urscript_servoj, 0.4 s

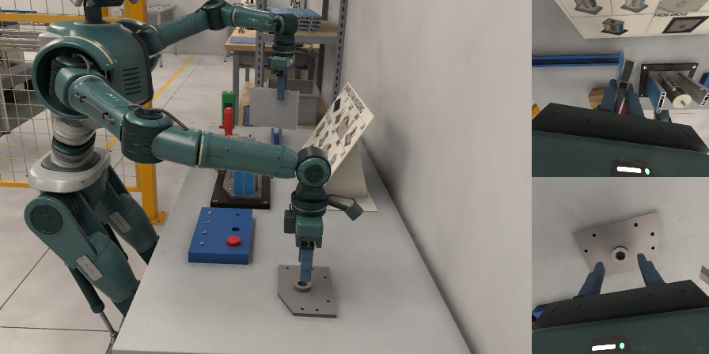R joints 77 50 -83 52 -95 82 3, 558 -465 860, 0 0 -100, -2 -100 0, 58. L joints 113 37 -107 86 -72 88 32, 514 196 1041, 0 0 -100, -25 -97 -1, 16. Torso joints 381. Base. Camera 474 -1288 1390, 0 92 -39, 100 1 4
servoj([1.3459, 0.8699, -1.4568, 0.9002, -1.6498, 1.4347, 0.0465]) # right
rq_move(120) # right
servoj([1.9724, 0.6371, -1.8754, 1.4992, -1.2538, 1.5402, 0.5575]) # left
rq_move(218) # left
set_torso([0.381])
set_base([0.000, 0.000, 0.0000])

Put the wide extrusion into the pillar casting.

servoj([1.3440, 0.8701, -1.4565, 0.8996, -1.6493, 1.4325, 0.0454]) # right
servoj([1.9730, 0.4298, -1.7566, 1.4791, -1.2170, 1.5948, 0.1601]) # left
rq_move(255) # left
set_base([0.000, 0.000, 0.0003])
